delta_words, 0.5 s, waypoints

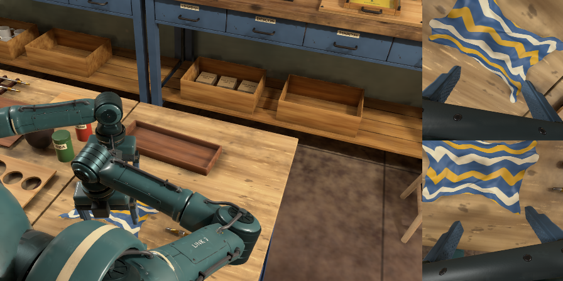R -202 752 625, 4 99 16, 100 -4 1, 99. L -219 755 760, -3 100 -6, -100 -4 -4, 97. Base. Camera 816, 2 63 77, 100 -4 0

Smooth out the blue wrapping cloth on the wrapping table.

R left 18 down 6 away 11 tipaway 2 cw 15 tipleft 1 close 3 L right 19 down 6 near 7 tipnear 1 cw 15 open 1 B500500500
